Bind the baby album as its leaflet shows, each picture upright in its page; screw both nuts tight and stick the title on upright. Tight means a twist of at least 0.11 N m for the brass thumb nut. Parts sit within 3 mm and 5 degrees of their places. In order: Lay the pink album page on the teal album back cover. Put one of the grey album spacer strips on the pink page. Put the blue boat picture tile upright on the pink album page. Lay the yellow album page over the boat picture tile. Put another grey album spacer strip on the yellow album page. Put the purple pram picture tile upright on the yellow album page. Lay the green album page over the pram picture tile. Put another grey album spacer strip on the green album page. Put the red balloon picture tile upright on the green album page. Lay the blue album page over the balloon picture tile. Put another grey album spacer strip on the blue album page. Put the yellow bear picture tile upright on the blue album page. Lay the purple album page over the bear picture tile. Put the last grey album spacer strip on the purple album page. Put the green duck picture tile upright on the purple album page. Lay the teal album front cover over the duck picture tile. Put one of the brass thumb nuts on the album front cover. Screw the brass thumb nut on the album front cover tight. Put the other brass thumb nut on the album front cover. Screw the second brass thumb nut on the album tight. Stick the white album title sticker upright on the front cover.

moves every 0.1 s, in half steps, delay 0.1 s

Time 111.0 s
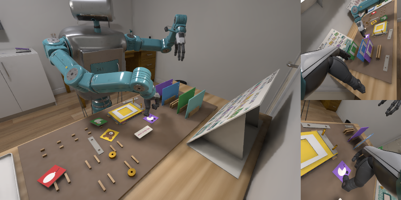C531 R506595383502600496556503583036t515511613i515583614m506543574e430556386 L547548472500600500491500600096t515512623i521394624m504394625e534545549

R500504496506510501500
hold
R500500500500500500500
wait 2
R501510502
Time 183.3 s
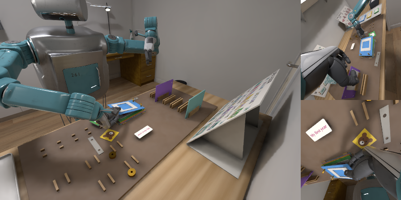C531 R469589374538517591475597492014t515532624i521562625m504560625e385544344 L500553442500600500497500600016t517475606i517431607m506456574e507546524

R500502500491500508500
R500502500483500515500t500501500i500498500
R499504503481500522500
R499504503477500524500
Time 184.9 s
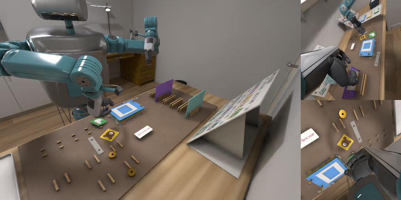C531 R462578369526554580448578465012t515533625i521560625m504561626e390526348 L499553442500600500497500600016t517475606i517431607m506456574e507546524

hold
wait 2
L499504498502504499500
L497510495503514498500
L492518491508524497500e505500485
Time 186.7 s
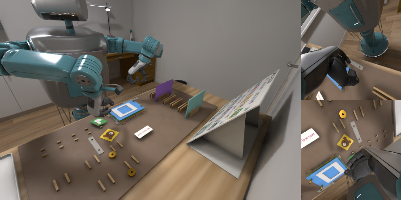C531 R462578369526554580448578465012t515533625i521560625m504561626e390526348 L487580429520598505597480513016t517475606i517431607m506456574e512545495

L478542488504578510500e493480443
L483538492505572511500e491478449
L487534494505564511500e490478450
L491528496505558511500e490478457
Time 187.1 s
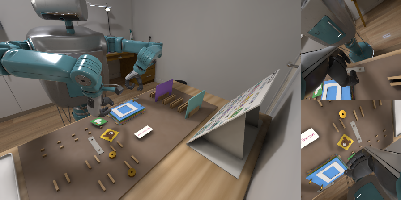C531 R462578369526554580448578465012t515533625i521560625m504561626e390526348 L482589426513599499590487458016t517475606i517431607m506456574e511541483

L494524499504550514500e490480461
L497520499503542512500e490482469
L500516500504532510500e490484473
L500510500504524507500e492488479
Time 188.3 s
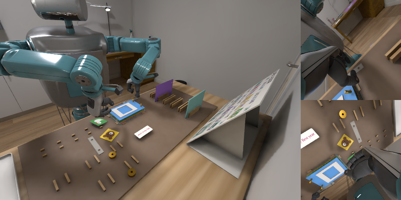C531 R462578369526554580448578465012t515533625i521560625m504561626e390525348 L481596426500600500563500422016t517475606i517431607m506456574e507535471

L497532499499500503500
L498528501
L500522500500500500500
L500518500
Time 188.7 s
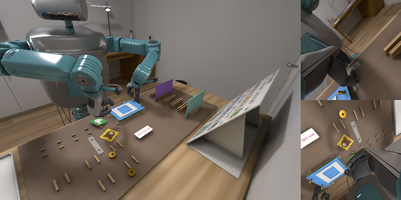C531 R462578369526554580448578465012t515533625i521560625m504561626e390525348 L480602427499600500562500422016t517475606i517431607m506456574e507538471

L500512500
L500504500
Lt500501500
Li500500501
Lt500497500i500502501
Lt500495500i500504501
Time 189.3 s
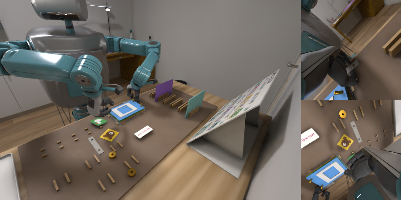C531 R462578369526554580448578465012t515533625i521560625m504561626e390525348 L480604427499600500562500422016t517475606i517431607m506456574e507540470

hold
Li500505500
Lt500498500i500505500
hold
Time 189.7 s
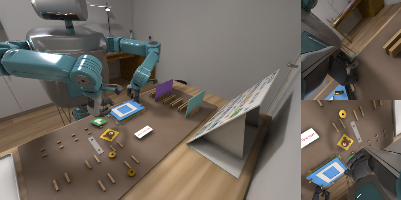C531 R462578369526554580448578465012t515533625i521560625m504561626e390525348 L480604427499600500562501422010t517471606i517435607m506457574e507540470

Lt500498500i500504500
L500494500t500498500i500504500
L500488500t501500500i500502500
L500484500m500500499
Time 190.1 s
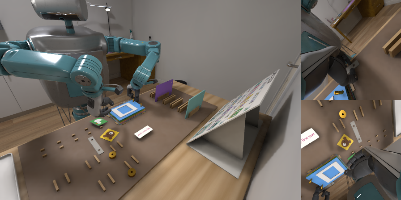C531 R462578369526554580448578465012t515533625i521560625m504561626e390526348 L480604427500600500562500422006t517469607i518439608m506457574e507539470

L500482500t501497498i501503498m500500497
L500476500t500495497i501504497e501480502
L500472500m500500497
L500482500t500494497i501507497m500500497
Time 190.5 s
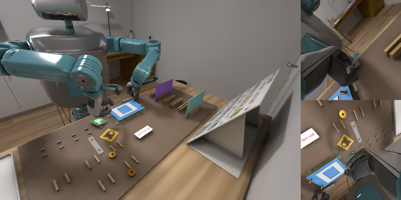C531 R462578369526554580448578465012t515533625i521560625m504561626e390526348 L480600427500600500562500422006t518469606i518439608m506457572e507537471

L500494500t500495498m500500497
Lm500500497
Lm500500497
L500498500
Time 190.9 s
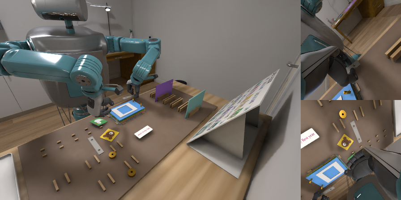C531 R462578369526554580448578465012t515533625i521560625m504561626e390526348 L480597427500600500562500422006t518469607i518439608m506456569e507535471

L501488497500492500500t500494497m500500497
L500478496500482500500
L501470494500472500500
L502468492503466501500m500499498
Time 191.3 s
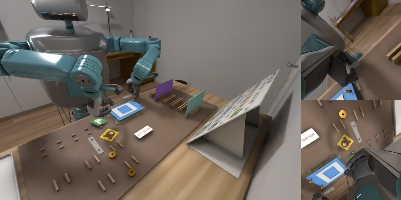C531 R462578369526554580448578465012t515533625i521560625m504561626e390526348 L480595426500600500567500426006t518469607i518439608m506456565e508535472

L504472488503464501500
L503476486500464500500
L502480485500464500500e503486512
L502484485501464502500
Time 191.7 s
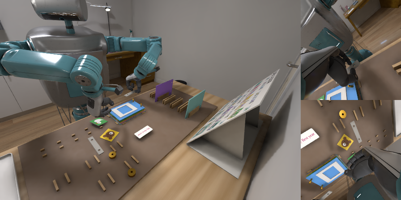C531 R462578369526554580448578465012t515533625i521560625m504561626e390526348 L481589424499600501584501446006t518469607i518439608m506455563e509533475

L502486485501462502500
L504488483501462502500
L504490483502464499500
L502492485502464499500
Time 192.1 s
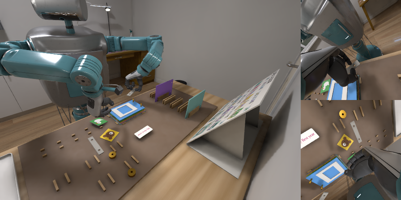C531 R462578369526554580448578465012t515533625i521560625m504561626e390526348 L481586420498600502596502471006t518469607i518439608m506455563e509531478

L502494485500464500500e503492517
L504496483501464502500e503490517
L504498483501464502500
L504498483500464500500
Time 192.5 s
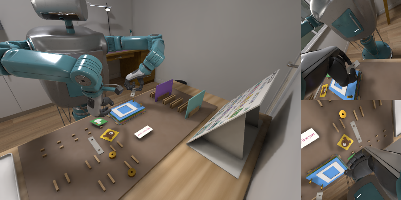C531 R462578369526554580448578465012t515533625i521560625m504561626e390526348 L482584417498600503600502497006t518469607i518439608m506455563e510530481

L505498485500464500500
L502500485502464499500
L502506485503464501500
L503508486501464502500
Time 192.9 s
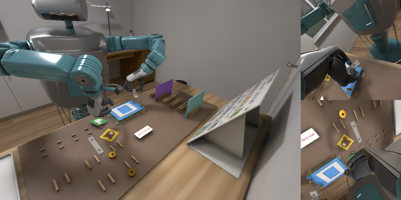C531 R462578369526554580448578465012t515533625i521560625m504561626e390526348 L483584413497600503597502525006t518469607i518439608m506455563e511530484

L503510486500464500500e502492518
L503512486500464500500
L501516487500464500500
L502520492500466500500
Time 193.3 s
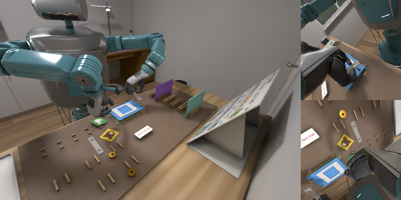C531 R462578369526554580448578465012t515533625i521560625m504561626e390525348 L483586410496600503587502550006t518469607i518439608m506455563e511529488

R500500500 L503520493500472500500
L500516496500478500500
L499510498
hold
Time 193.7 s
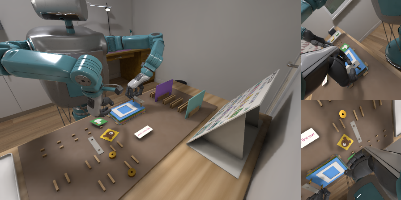C531 R462578369526554580448578465012t515533625i521560625m504561626e390525348 L483590409495600503574502567006t518469607i518439608m506455563e512530491

L500500500500500500500
hold
L500500500
L500506500504500500500t499494497m500499499
L502512499507500500500
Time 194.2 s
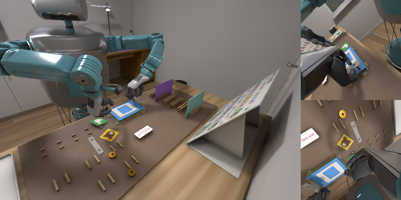C531 R462578369526554580448578465012t515533625i521560625m504561626e390525348 L483591409495600503573501568006t518469607i518439608m506455563e512530491

L502512499506500499500
L502508499
L501502502
L499502503
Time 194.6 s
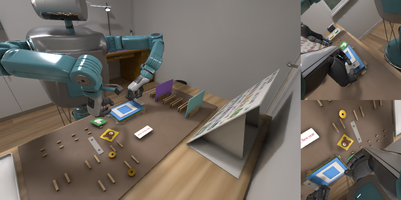C531 R462578369526554580448578465012t515533625i521560625m504561626e390525348 L484593409496600507573498568007t517469607i518439608m506454562e511530489

hold
L498502501
L497502499
L498504497
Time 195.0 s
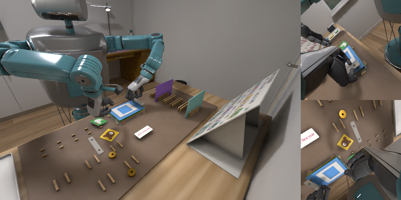C531 R462578369526554580448578465012t515533625i521560625m504561626e390525348 L484593409496600507573498568007t517469607i518439608m506454562e511530489

hold
L502502499
hold
L501500502
